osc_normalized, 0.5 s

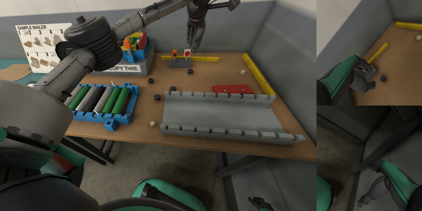R 225 -289 603, 0 0 -100, 100 0 0, 96, tips 15 -12 123, 21 106 124, 4 106 125, -13 107 122, -28 104 102. L 713 109 994, -6 4 -100, -100 -3 6, 34, tips 15 -22 125, 21 -71 125, 4 -71 126, -13 -72 122, -28 -74 109. Base. Head 24 42. Camera 149 34 1249, 56 30 -77, 40 -91 -7

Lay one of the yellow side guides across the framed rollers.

[0.000, 0.000, 0.000, 0.000, 0.000, 0.000, -1.00, 0.000, 0.000, 0.000, 0.000, 0.000, 0.000, 0.000, 0.000, 0.000, 0.000, 0.000, 0.000, 0.000, 0.000, 0.000, 0.218, -0.119, 0.015, -0.044, -0.077, 0.234, 0.29, 0.000, 0.000, 0.000, 0.000, 0.000, 0.000, 0.000, 0.000, 0.000, 0.000, 0.000, 0.000, 0.000, 0.000, 0.000, 0.000, 0.000, 0.000, 0.000, 0.000]
